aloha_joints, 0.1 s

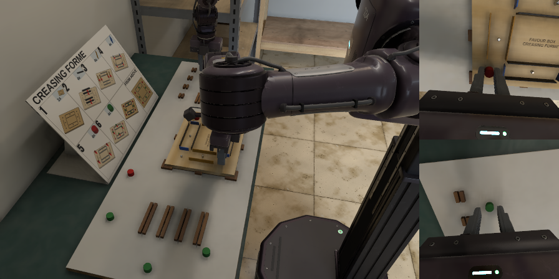R joints 90 46 -113 67 -69 9 23, 561 -371 52, 0 0 -100, -100 0 0, 30. L joints 94 27 -114 108 -67 -4 -11, 409 87 56, 0 0 -100, 0 -100 0, 17. Torso joints 780. Base. Camera 295 738 733, 16 -72 -68, -98 -22 0
[1.637, 0.474, -1.993, 1.878, -1.175, -0.064, -0.192, 0.16, 1.576, 0.807, -1.967, 1.170, -1.202, 0.152, 0.396, 0.27, 0.780, 0.000, 0.000, 0.000]

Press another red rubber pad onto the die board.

[1.632, 0.475, -1.997, 1.879, -1.171, -0.070, -0.193, 0.00, 1.576, 0.807, -1.967, 1.170, -1.202, 0.152, 0.396, 0.27, 0.780, 0.000, 0.000, 0.000]
